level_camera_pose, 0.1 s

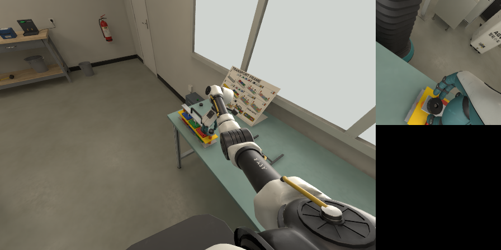R 135 610 559, 18 98 11, -84 21 -50, 37, tips 15 21 125, 24 73 125, 7 72 125, -10 40 66, -22 39 59. Base. Head -22 45. Camera 1558, 0 71 70, 100 0 0
R534652390518598511416521450037t500500500i500500500m500500500r500500500l500500500 B500500500 E500500

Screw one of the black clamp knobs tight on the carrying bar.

R534652390518598510416521450031t500506500i500496500m500495500
